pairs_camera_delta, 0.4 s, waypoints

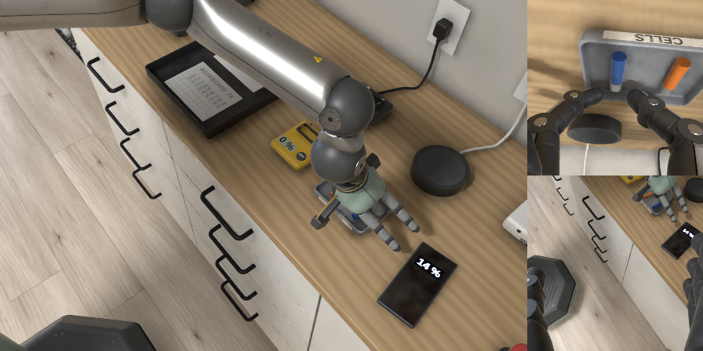R 39 207 431, -3 -28 96, 99 -15 -1, 126, tips 0 -75 145, 23 74 147, 0 74 147, -23 74 147. L 184 47 864, 35 32 88, -62 -62 47, 19, tips 0 20 145, 23 -96 135, 0 -18 147, -23 -96 135. Camera 784, -1 -58 -82

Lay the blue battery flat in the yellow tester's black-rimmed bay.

R: position x=+0 y=+0 z=+0 | L: position x=+4 y=+14 z=+25 rotation rx=+0.0 ry=+0.0 rz=+0.0 grip=-1 thumb thumb_x=+0 thumb_y=+0 thumb_z=+0 index index_x=+0 index_y=-4 index_z=-4 middle middle_x=+0 middle_y=+0 middle_z=+0 ring ring_x=+0 ring_y=-4 ring_z=-4
